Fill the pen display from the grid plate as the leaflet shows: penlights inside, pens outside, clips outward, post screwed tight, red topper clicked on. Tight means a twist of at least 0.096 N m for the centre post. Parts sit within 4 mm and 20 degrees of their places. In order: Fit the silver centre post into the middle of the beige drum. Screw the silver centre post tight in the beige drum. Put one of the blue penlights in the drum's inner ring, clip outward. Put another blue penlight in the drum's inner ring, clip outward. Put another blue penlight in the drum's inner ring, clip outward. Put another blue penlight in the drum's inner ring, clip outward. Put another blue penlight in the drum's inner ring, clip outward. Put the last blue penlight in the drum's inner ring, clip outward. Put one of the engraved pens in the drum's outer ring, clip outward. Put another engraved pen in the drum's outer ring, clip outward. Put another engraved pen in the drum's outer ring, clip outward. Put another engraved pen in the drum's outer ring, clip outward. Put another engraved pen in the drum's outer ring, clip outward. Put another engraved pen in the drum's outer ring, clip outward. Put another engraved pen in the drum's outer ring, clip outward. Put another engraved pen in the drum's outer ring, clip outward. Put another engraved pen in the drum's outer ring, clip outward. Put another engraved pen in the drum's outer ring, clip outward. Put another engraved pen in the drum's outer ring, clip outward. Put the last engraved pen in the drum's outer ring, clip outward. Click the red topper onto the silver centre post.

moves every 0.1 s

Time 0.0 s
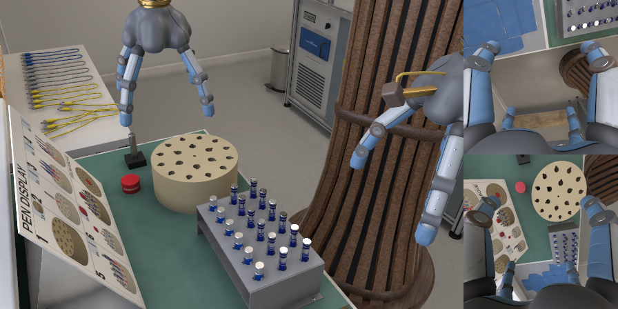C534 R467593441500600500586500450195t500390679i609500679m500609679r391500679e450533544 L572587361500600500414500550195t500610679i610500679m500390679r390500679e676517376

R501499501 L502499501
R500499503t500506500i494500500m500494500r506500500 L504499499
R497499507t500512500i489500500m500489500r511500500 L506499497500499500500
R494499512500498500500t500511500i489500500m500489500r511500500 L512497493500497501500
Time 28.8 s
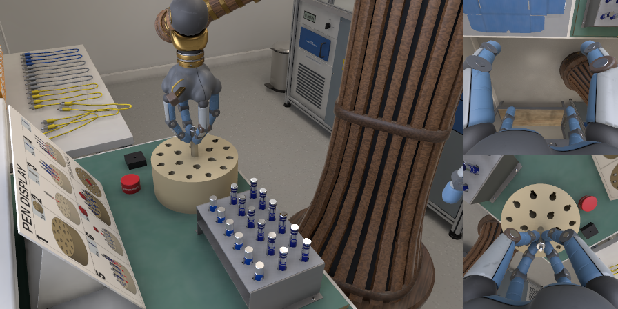C534 R479630463499600500452500588013t500483679i517500679m500516679r484501679e464591562 L599585345500600500405500532195t500610679i610500679m500390679r390500679e698517380

R501499501500501500500t500499499i501500499m500501499r499500499
Rt500499499i501500499m500502499r498500499
Rt500497499i502500499m500503499r497500499
Rt500496500i504500500m500504500r496500500
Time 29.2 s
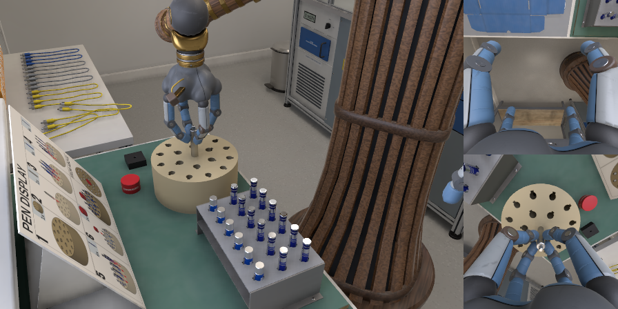C534 R479630463500600500452500588018t500480678i519500678m500519678r481501678e464591562 L599585345500600500405500532195t500610679i610500679m500390679r390500679e698517380

Rt500498500m500503500r497500500
R501499500500487500500m500503500e496493499
R501499500500467500500t500499501m500502500r498500501
R500499501500455500500i501500500e490479502
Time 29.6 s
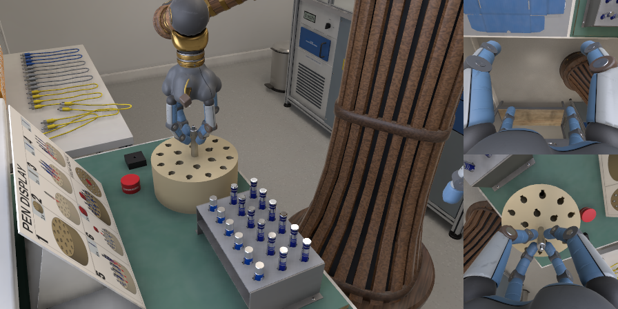C534 R480630463500600500426500567024t500478678i522500679m500522678r479501678e462587562 L599585345500600500405500532195t500610679i610500679m500390679r390500679e698517380

R501499501500452500500
R501499501500451500500e491479501
R501499501500451500500
R500499501500452499500e493481501
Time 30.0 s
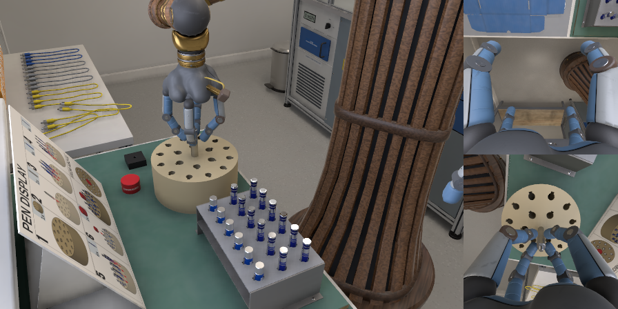C534 R480630463499600500400500497025t500478679i522500679m500522678r478501679e458578563 L599585345500600500405500532195t500610679i610500679m500390679r390500679e698517380

R500499501500452499500
R500499501500452500500
R501499501500453500500e494483499
R501499500500454500500
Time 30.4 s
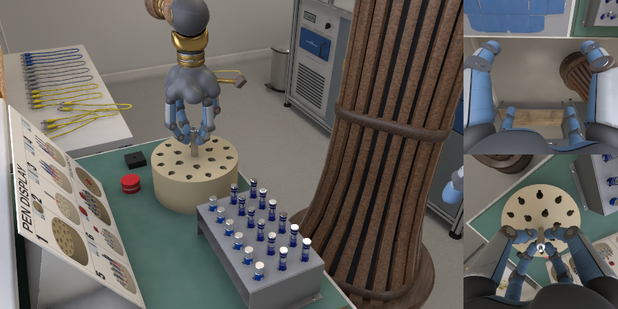C534 R479630463499600500428500431025t500478679i523500679m500522678r478501679e456570564 L599585345500600500405500532195t500610679i610500679m500390679r390500679e698517380

R501499501500454500500
R501499501500454499500e496485498
R501498501500454499500
R501499501500454500500
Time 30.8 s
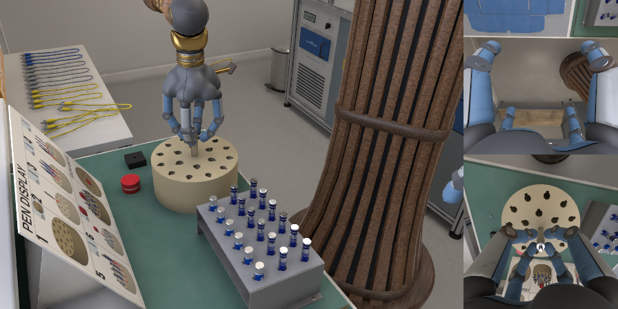C534 R479629463500600500491500400025t500478679i523500679m500522678r478501679e454563564 L599585345500600500405500532195t500610679i610500679m500390679r390500679e698517380

R501500501500454500500e496485497
R501499500500454500500
R500498500500454500500
R500499501500454500500e498489496
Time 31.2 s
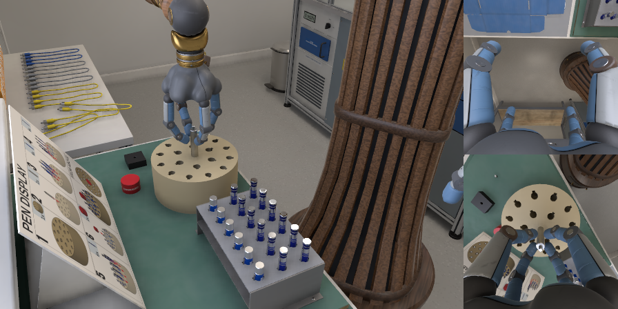C534 R479630463500600500559501419025t500478679i523500679m500522678r478501679e452557564 L599585345500600500405500532195t500610679i610500679m500390679r390500679e698517380

R501499501500454500500
R502499501499454500500e498488497
R501499501500454500500
R501499501500454500500
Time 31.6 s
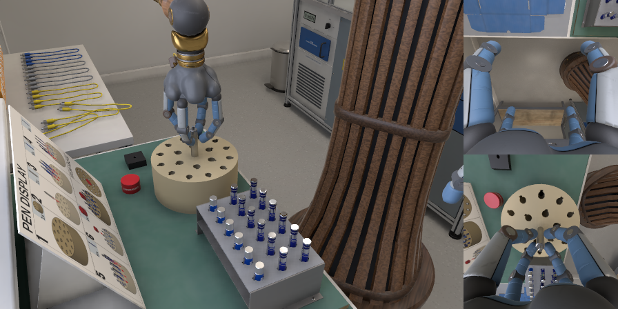C534 R479630463500600500598500478025t500478679i523500679m500522678r478501679e452552564 L599585345500600500405500532195t500610679i610500679m500390679r390500679e698517380

R501499500500454500500e498490497
R501499501500454500500
R500499501500454500500
R500499501500454500500e499491496
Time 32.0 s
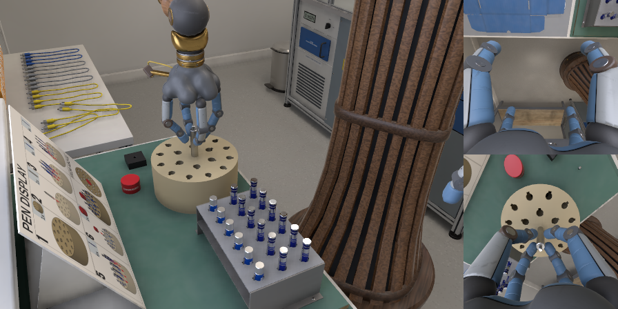C534 R479630463500600500588500548025t500478679i523500679m500522678r478501679e451548563 L599585345500600500405500532195t500610679i610500679m500390679r390500679e698517380

R501499501500454500500
R501499501499462500500t500505500i496500500m500496500r504499500
R501499501499479500500
R501499501500492500500t500505500i495500500m500496500r505500500
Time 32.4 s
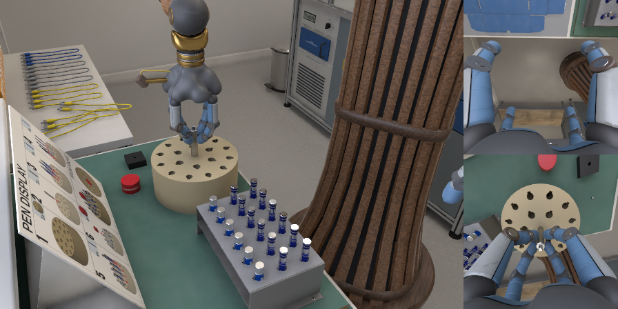C534 R479630463500600500557500582018t500481679i520500679m500520679r481500679e451545563 L599585345500600500405500532195t500610679i610500679m500390679r390500679e698517380

R501499500t500505500i495500500m500495500r505500500
Rt500500499i495500500r505500500
Ri499500500m500495500r505500500
Rt500506497i493500496m500494497r506500496
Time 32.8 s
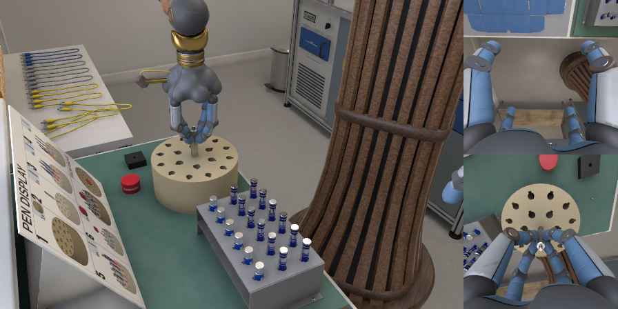C534 R479629463500600500556500583015t500482679i518500680m500517680r484500680e451545563 L599585345500600500405500532195t500610679i610500679m500390679r390500679e698517380

R501500501500509500500t500517492i479500487m500481488r520500487e499498498
R500500501500528500500t500525486i467500477m500469477r532500476
R501499501500542500500t500526483i464500474m500466474r535500474
R501499501500546500500
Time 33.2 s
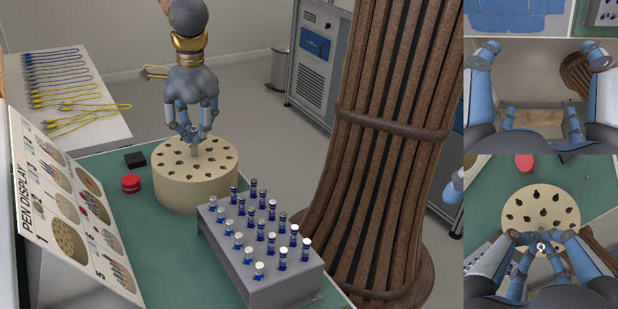C534 R479630463500600500588500548010t500485678i516500678m500515678r485500678e451546563 L599585345500600500405500532195t500610679i610500679m500390679r390500679e698517380

R501498501500546500500e500508499
R501498501500546500500
R502498501500546500500
R502498501500546500500
